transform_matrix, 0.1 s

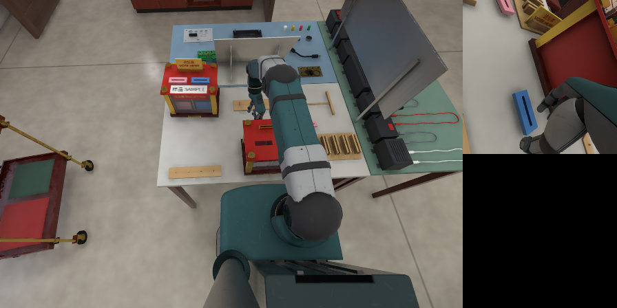R 594 63 863, 0 30 -96, -86 -49 -16, 31, tips 15 15 124, 15 79 125, 7 44 74. Base. Head 0 66. Camera 0 173 1716, 41 0 -91, 0 -100 0
matrix: 0.513 -0.858 0.004 0.594 -0.820 -0.489 0.296 0.063 -0.252 -0.155 -0.955 0.863; gripper: 0.031; thumb: 0.015 0.015 0.124; index: 0.015 0.079 0.125; middle: 0.007 0.044 0.074
base: 0.000 0.000 0.000
head: -0.001 1.151

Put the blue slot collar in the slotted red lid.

matrix: 0.329 -0.943 -0.055 0.578 -0.927 -0.334 0.174 0.051 -0.182 -0.006 -0.983 0.860; gripper: 0.032; thumb: 0.015 0.014 0.124
